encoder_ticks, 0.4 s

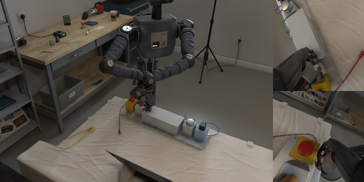R joints 72 39 -126 128 -122 82 70, 275 -216 36, 41 1 -91, -76 -56 -34, 0, tips 14 36 105, 19 57 108, 7 45 63, -10 43 56, -22 42 51. L joints 68 -16 -94 62 69 -82 132, 421 -221 101, -36 -48 -80, -51 -62 60, 10, tips 17 -29 106, 19 -63 107, 6 -43 74, -10 -40 66, -22 -39 60. Torso joints 720. Base. Camera 1637 -622 1081, -80 24 -55, 29 96 0
2873,2492,611,3504,665,2983,2848,0,14,36,105,19,57,108,7,45,63,-10,43,56,-22,42,51,2824,1865,983,2759,2837,1113,3553,10,17,-29,106,19,-63,107,6,-43,74,-10,-40,66,-22,-39,60,720,0,0,2048

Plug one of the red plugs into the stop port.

2885,2517,611,3491,670,2971,2817,0,20,53,95,23,40,96,7,45,63,-10,42,56,-21,41,52,2810,1866,983,2743,2844,1121,3541,16,17,-29,106,14,-76,111,6,-43,74,-10,-40,66,-21,-39,59,719,0,0,2048
